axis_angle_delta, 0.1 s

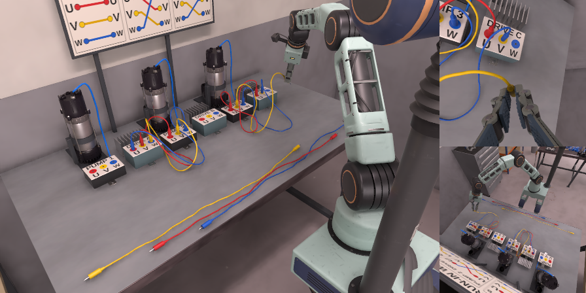R 624 -413 167, 35 -28 -89, 45 -78 42, 11. Base. Camera -204 596 715, 65 -51 -56, -63 -77 -4

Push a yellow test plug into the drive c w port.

position: 2.9 -0.6 0.4; rotation: 0.55 -0.57 -0.62 13.0; gripper: 0.0
base: 0.0 0.0 0.0
